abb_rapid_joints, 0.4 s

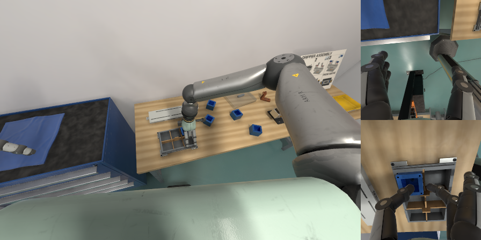R joints 91 18 -117 99 -63 -4 -20, 475 -69 71, 1 1 -100, -99 -17 -1, 24, tips 0 -23 144, 23 89 140, 0 19 146, -23 88 140. L joints 34 132 -20 133 -80 38 -154, 266 474 406, 0 0 -100, 0 -100 0, 126, tips 0 76 145, 23 -74 147, 0 -74 147, -23 -74 147. Torso joints 864. Base. Camera 125 -3 719, 56 -4 -83, -7 -100 0
T_ROB_R: MoveAbsJ [90.7,18.2,-116.9,99.3,-63.0,-3.9,-19.8], vmax, fine, tool0;
T_ROB_R: g_MoveTo 24.4;
T_ROB_R: Set_thumb [0.0,-22.7,144.2];
T_ROB_R: Set_index [23.0,89.3,139.6];
T_ROB_R: Set_middle [0.0,19.4,146.0];
T_ROB_R: Set_ring [-23.0,88.4,139.6];
T_ROB_L: MoveAbsJ [34.2,131.5,-19.6,132.5,-80.1,38.4,-153.6], vmax, fine, tool0;
T_ROB_L: g_MoveTo 126.1;
T_ROB_L: Set_thumb [0.0,75.7,144.9];
T_ROB_L: Set_index [23.0,-74.1,146.5];
T_ROB_L: Set_middle [0.0,-74.1,146.5];
T_ROB_L: Set_ring [-23.0,-74.1,146.5];
Set_torso [864.4];
Set_base [0.0,0.0,0.0];

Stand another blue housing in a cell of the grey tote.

T_ROB_R: MoveAbsJ [94.8,26.2,-116.3,101.4,-65.0,-0.3,-13.3], vmax, fine, tool0;
T_ROB_R: g_MoveTo 32.5;
T_ROB_R: Set_thumb [0.0,-25.7,145.2];
T_ROB_R: Set_index [23.0,102.4,129.7];
T_ROB_R: Set_middle [0.0,24.5,147.0];
T_ROB_R: Set_ring [-23.0,101.4,130.3];
T_ROB_L: MoveAbsJ [34.1,131.5,-19.5,132.6,-80.1,38.4,-153.4], vmax, fine, tool0;
Set_base [0.0,0.1,0.0];
